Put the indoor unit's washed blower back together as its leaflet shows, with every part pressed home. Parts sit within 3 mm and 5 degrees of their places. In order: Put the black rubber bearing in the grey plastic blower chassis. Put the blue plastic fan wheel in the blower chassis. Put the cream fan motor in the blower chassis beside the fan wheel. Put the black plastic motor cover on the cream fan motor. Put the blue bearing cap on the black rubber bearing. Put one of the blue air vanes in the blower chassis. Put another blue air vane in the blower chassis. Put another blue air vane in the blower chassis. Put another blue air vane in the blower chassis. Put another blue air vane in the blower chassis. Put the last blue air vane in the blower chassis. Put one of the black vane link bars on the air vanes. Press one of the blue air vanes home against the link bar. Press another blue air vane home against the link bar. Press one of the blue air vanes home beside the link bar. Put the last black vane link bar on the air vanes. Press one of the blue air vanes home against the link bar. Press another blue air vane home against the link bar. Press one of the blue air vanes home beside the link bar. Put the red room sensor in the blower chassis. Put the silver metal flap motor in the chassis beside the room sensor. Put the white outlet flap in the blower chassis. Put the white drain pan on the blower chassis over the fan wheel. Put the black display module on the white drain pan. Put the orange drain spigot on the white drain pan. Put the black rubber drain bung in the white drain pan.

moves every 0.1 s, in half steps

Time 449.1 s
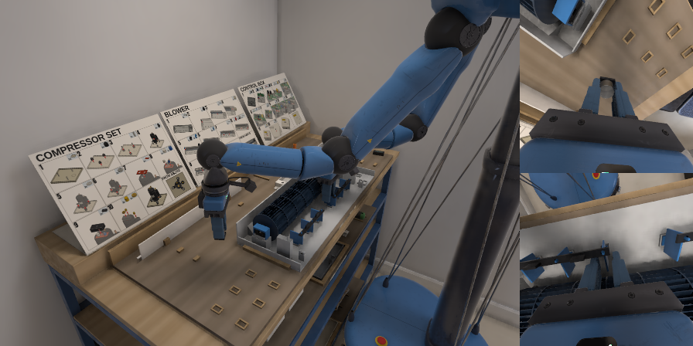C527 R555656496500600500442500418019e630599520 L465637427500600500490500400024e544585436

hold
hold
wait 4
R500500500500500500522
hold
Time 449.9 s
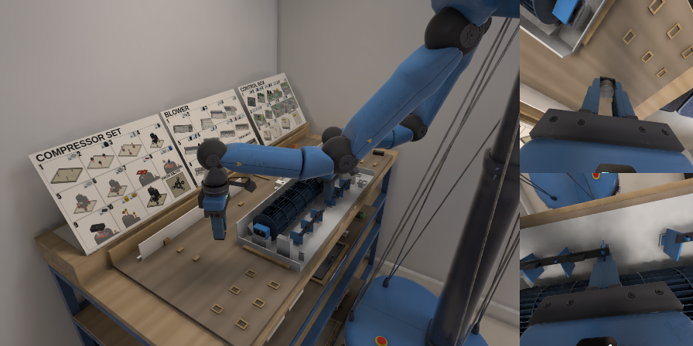C527 R554656496500600500442500418002e630599520 L465637427500600500490500400024e544585436

hold
hold
hold
hold
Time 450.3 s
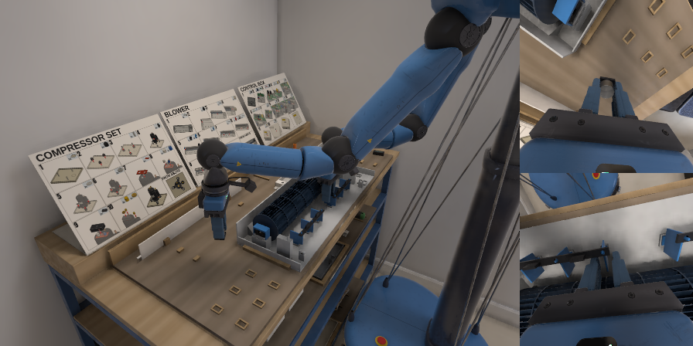C527 R554656496500600500442500418024e630599520 L465637427500600500490500400024e544585436

R502494499
R502486499
R503476500
R500464503
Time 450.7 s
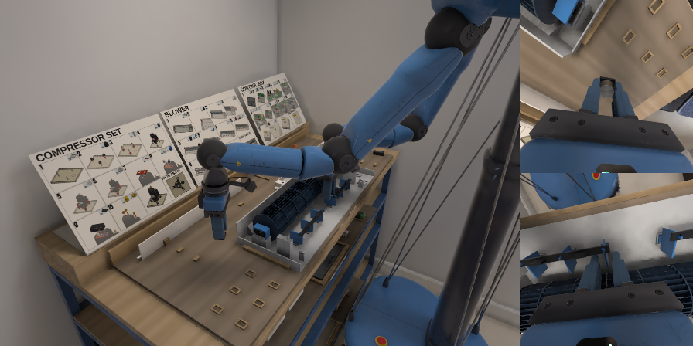C527 R555652496500600500442500418024e631599520 L465637427500600500490500400024e544585436

R504464509
R514472520
R524484530
R528492539
